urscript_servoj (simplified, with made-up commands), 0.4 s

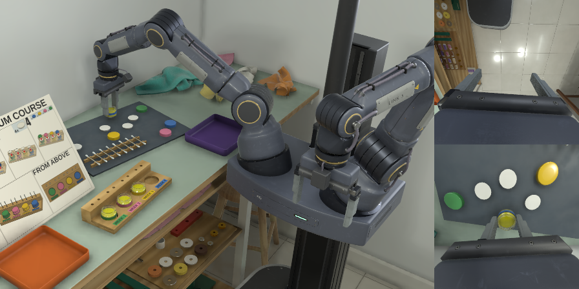R joints 65 38 -32 65 21 62 -14, 123 -747 53, 0 0 -100, 99 15 0, 41. L joints -13 8 1 100 -20 78 19, 396 203 264, 0 0 -100, 0 100 0, 110. Torso joints 505. Base. Camera 1292 570 977, -69 -50 -52, -61 79 5
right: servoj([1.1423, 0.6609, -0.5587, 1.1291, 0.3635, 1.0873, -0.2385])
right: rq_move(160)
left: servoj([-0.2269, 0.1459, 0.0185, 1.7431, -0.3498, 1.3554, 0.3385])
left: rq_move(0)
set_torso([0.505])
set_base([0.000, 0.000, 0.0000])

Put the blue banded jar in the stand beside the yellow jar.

right: servoj([0.9175, 0.4438, -0.6147, 1.4348, 0.2442, 0.9952, -0.1214])
right: rq_move(182)
left: servoj([-0.2275, 0.1461, 0.0189, 1.7430, -0.3499, 1.3557, 0.3397])
set_base([0.000, 0.000, 0.0001])
